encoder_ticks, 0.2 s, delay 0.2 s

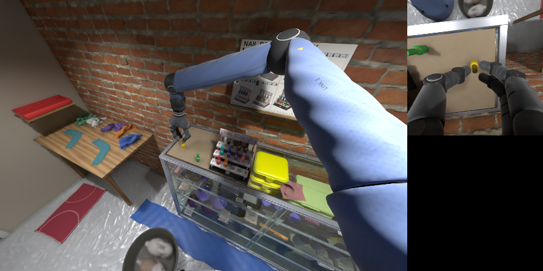R joints 106 6 -113 89 -66 15 118, 785 138 1199, 3 4 -100, 57 82 5, 16, tips 0 -20 177, 15 18 178, -15 19 178. Torso joints 944. Base. Head 0 40. Camera 144 -2 1769, 76 0 -65, 0 -100 0
3258,2113,760,3057,1293,2220,3394,16,0,-20,177,15,18,178,-15,19,178,944,0,0,2048,2048,2505

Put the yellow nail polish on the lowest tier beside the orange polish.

3243,2111,756,3054,1299,2207,3392,16,0,-20,177,15,18,177,-15,19,178,944,0,0,2048,2049,2505
